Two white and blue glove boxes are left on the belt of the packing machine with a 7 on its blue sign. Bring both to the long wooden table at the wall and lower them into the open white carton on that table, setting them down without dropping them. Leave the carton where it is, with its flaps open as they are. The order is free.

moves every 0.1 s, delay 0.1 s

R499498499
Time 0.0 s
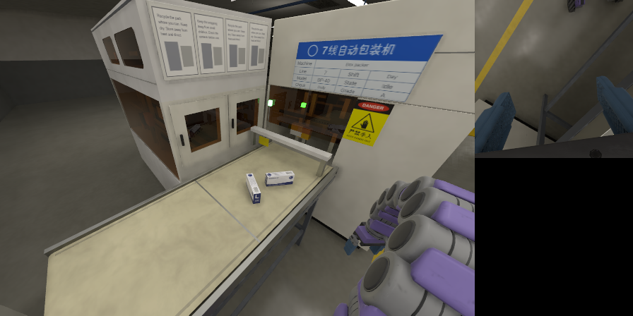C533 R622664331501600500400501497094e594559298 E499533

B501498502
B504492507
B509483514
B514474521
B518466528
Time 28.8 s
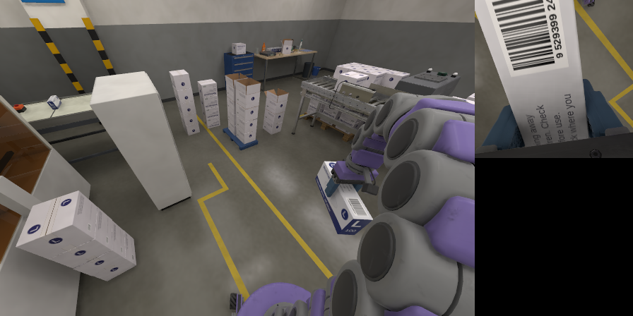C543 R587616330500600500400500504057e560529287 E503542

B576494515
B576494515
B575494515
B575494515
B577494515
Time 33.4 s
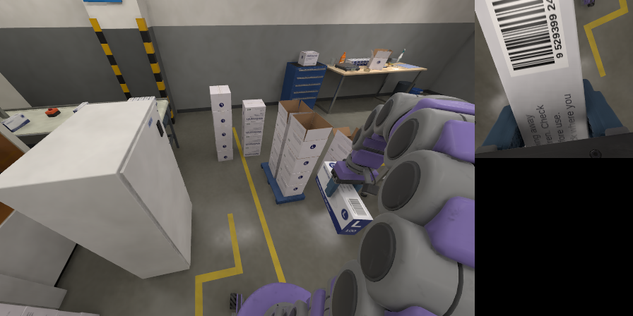C543 R587616330500600500400500504057e560529283 E503542

B506500501
B510501503
B515502504
B519502504
B523502505
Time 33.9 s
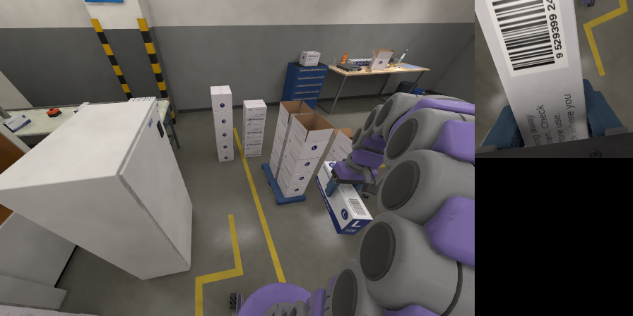C542 R587616330500600500400500504057e560529284 E503542

B527502506
B531502507
B535503508
B539504509
B542504509
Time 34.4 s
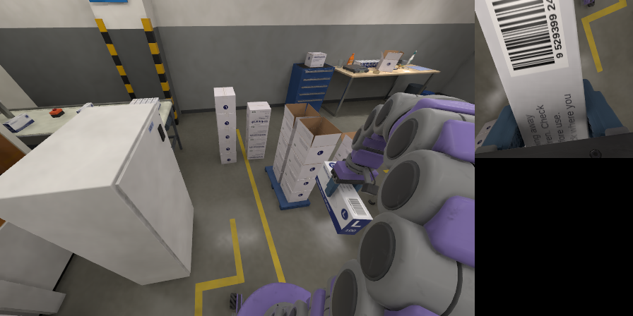C543 R587616330500600500400500504057e560529285 E503542

B546504510
B550504511
B552505512
B555505513
B558506514
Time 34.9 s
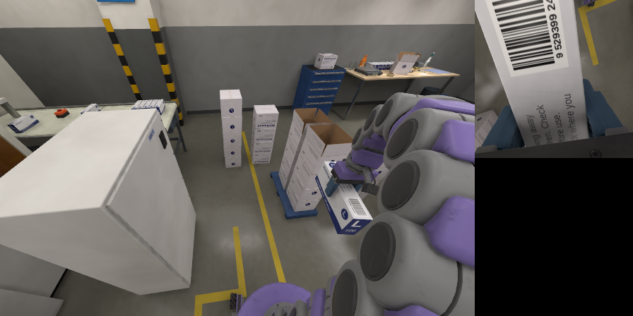C543 R587616330500600500400500504057e560529286 E503542

B562506514
B564506514
B566506515
B567506515
B569506516
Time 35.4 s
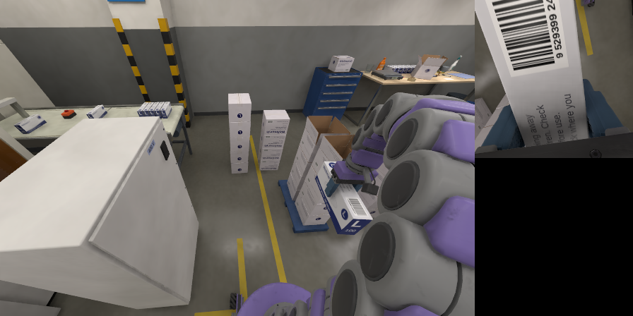C543 R587616330500600500400500504057e560529287 E503542

B571507516
B573507516
B573507517
B574508517
B575508517
